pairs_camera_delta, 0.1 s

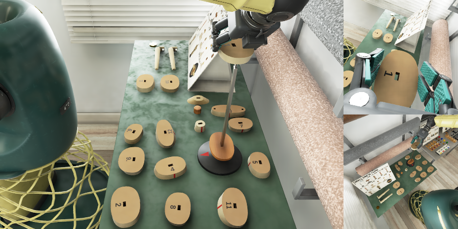R 143 -171 648, -7 5 100, 100 -5 7, 76. Base. Camera 698, 1 -75 -66

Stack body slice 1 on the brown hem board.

position x=+12 y=+13 z=+7 rotation rx=-0.5 ry=+3.4 rz=+3.0 grip=-11 | base forward=+0 left=+0 turn_left=+0.0
